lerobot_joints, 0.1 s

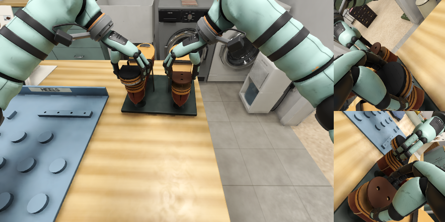R joints 99 43 -43 75 129 -100 0, 616 -43 155, 4 -1 -100, 10 99 0, 54, tips 13 6 104, 17 72 105, 4 73 105. L joints 97 47 -39 73 142 -113 -7, 606 99 160, 0 0 -100, 7 100 0, 54, tips 13 -4 105, 18 -71 105, 3 -71 105. Torso joints 105. Base. Head 0 29. Camera 257 0 398, 67 0 -74, 0 -100 0
{"right_j1.pos": 99.1, "right_j2.pos": 43.0, "right_j3.pos": -43.2, "right_j4.pos": 75.4, "right_j5.pos": 129.1, "right_j6.pos": -100.4, "right_j7.pos": -0.2, "right_grip.pos": 67, "right_thumb_x.pos": 12.8, "right_thumb_y.pos": 5.6, "right_thumb_z.pos": 104.3, "right_index_x.pos": 17.4, "right_index_y.pos": 72.2, "right_index_z.pos": 105.4, "right_middle_x.pos": 3.6, "right_middle_y.pos": 72.8, "right_middle_z.pos": 105.1, "left_j1.pos": 96.7, "left_j2.pos": 47.1, "left_j3.pos": -39.1, "left_j4.pos": 72.9, "left_j5.pos": 142.3, "left_j6.pos": -112.8, "left_j7.pos": -7.0, "left_grip.pos": 67, "left_thumb_x.pos": 12.5, "left_thumb_y.pos": -4.3, "left_thumb_z.pos": 104.6, "left_index_x.pos": 17.7, "left_index_y.pos": -71.0, "left_index_z.pos": 105.3, "left_middle_x.pos": 3.4, "left_middle_y.pos": -71.2, "left_middle_z.pos": 105.1, "t1.pos": 105.1, "forward.pos": 0.0, "left.pos": 0.0, "turn_left.pos": 0.0, "pan.pos": -0.1, "tilt.pos": 28.6}

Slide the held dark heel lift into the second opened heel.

{"right_j1.pos": 98.9, "right_j2.pos": 43.0, "right_j3.pos": -43.2, "right_j4.pos": 75.5, "right_j5.pos": 128.9, "right_j6.pos": -100.3, "right_j7.pos": -0.4, "right_grip.pos": 49, "right_thumb_x.pos": 13.4, "right_thumb_y.pos": 11.7, "right_thumb_z.pos": 104.3, "right_index_x.pos": 17.0, "right_index_y.pos": 67.3, "right_index_z.pos": 105.4, "right_middle_x.pos": 3.7, "right_middle_y.pos": 72.0, "right_middle_z.pos": 105.0, "left_j1.pos": 96.7, "left_j2.pos": 47.1, "left_j3.pos": -39.1, "left_j4.pos": 72.9, "left_j5.pos": 142.3, "left_j6.pos": -112.8, "left_j7.pos": -7.0, "left_grip.pos": 49, "left_thumb_x.pos": 12.7, "left_thumb_y.pos": -9.2, "left_thumb_z.pos": 104.7, "left_index_x.pos": 17.6, "left_index_y.pos": -67.2, "left_index_z.pos": 105.3, "left_middle_x.pos": 3.4, "left_middle_y.pos": -69.3, "left_middle_z.pos": 104.9, "t1.pos": 105.1, "forward.pos": 0.0, "left.pos": 0.0, "turn_left.pos": 0.0, "pan.pos": -0.1, "tilt.pos": 28.6}
